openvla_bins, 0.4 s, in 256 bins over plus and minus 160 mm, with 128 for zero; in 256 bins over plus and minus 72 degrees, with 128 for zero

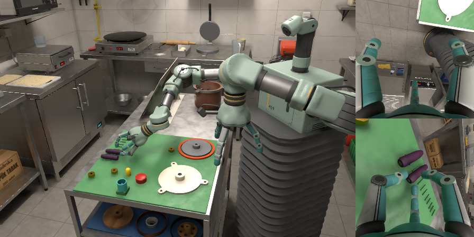R -261 140 1341, -77 55 33, -28 -75 60, 34, tips 0 -25 146, 21 12 147, -21 12 146. L 159 87 856, 3 89 46, -39 -42 82, 142, tips 0 82 147, 71 -41 147, -71 -41 147. Base. Camera 779, -3 -89 -46

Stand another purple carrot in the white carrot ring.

119 131 132 128 128 128 61 128 128 128 128 128 128 128 128 128 128 128 128 128 128 128 255 128 128 128 128 128 128 128 128 128 128 128 128
